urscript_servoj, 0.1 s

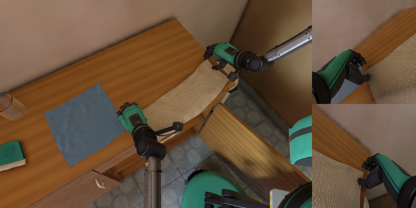R joints 29 124 -86 124 146 39 -23, 276 -597 848, 28 -20 -94, 73 -59 35, 36, tips 15 21 124, 21 72 125, 4 73 125, -13 73 122, -27 75 109. L joints 75 -8 -93 66 26 -35 53, 515 -288 846, 24 -26 -93, -62 70 -35, 36, tips 15 -21 125, 21 -72 125, 4 -72 126, -12 -73 122, -27 -75 109. Torso joints 242. Camera 372 -41 1518, 11 -42 -90, -97 -24 -1
servoj([0.5136, 2.1705, -1.5076, 2.1708, 2.5536, 0.6889, -0.4079]) # right
rq_move(159) # right
set_thumb([0.015, 0.021, 0.124]) # right
set_index([0.021, 0.072, 0.125]) # right
set_middle([0.004, 0.073, 0.125]) # right
set_ring([-0.013, 0.073, 0.122]) # right
set_little([-0.027, 0.075, 0.109]) # right
servoj([1.3090, -0.1329, -1.6225, 1.1555, 0.4548, -0.6092, 0.9336]) # left
rq_move(158) # left
set_thumb([0.015, -0.021, 0.125]) # left
set_index([0.021, -0.072, 0.125]) # left
set_middle([0.004, -0.072, 0.126]) # left
set_ring([-0.012, -0.073, 0.122]) # left
set_little([-0.027, -0.075, 0.109]) # left
set_torso([0.242])

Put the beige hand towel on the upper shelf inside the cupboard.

servoj([0.4343, 2.2767, -1.3989, 2.1921, 2.6677, 0.4485, -0.4445]) # right
rq_move(158) # right
set_ring([-0.012, 0.073, 0.122]) # right
servoj([1.3981, -0.1417, -1.6364, 1.1741, 0.7265, -0.7311, 0.7945]) # left
set_middle([0.004, -0.073, 0.126]) # left
